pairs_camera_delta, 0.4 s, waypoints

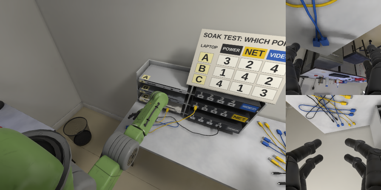R 666 217 352, 53 15 84, -71 -46 53, 45, tips 18 -30 146, 18 31 146, -18 31 146, -18 -31 147. L -56 197 750, -54 69 47, 20 65 -73, 126, tips 18 74 147, 18 -74 146, -18 -74 147, -18 74 146. Base. Head 25 41. Camera 1507, 0 -75 -66

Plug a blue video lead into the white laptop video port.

R: position x=+0 y=+0 z=+1 grip=-1 thumb thumb_x=+0 thumb_y=+0 thumb_z=+0 index index_x=+0 index_y=+0 index_z=+0 middle middle_x=+0 middle_y=+0 middle_z=+0 ring ring_x=+0 ring_y=+0 ring_z=+0 | L: position x=-16 y=-31 z=+39 rotation rx=+2.3 ry=-3.4 rz=+5.0 thumb thumb_x=+1 thumb_y=+0 thumb_z=+0 index index_x=+0 index_y=+1 index_z=+0 middle middle_x=+0 middle_y=+1 middle_z=+0 | base forward=+0 left=+0 turn_left=+0.0
